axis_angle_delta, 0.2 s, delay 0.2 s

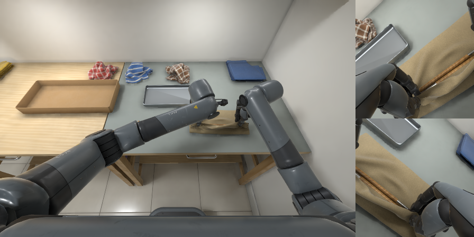R 514 -292 39, -41 0 -91, 91 0 -41, 0, tips 18 46 121, 24 58 125, 6 54 123, -14 43 57. L 514 -97 40, -41 0 -91, -91 0 41, 0, tips 18 -45 120, 24 -58 125, 6 -54 122, -14 -43 56. Base. Head 0 54. Camera 123 0 628, 58 0 -81, 0 -100 0

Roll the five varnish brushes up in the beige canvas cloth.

right position: -1.5 0.0 0.5; rotation: -0.01 -1.00 0.00 5.8; thumb: 0.4 2.7 -1.5; index: -0.2 -1.9 -0.8; middle: 0.0 -1.5 -0.8; ring: 0.0 0.0 -0.1
left position: -1.6 0.0 0.3; rotation: -0.01 -1.00 0.06 5.8; gripper: 0.0; thumb: 0.4 -2.6 -1.4; index: -0.2 1.9 -0.8; middle: 0.0 1.1 -0.6; ring: 0.0 0.0 0.0
base: 0.0 0.0 0.0
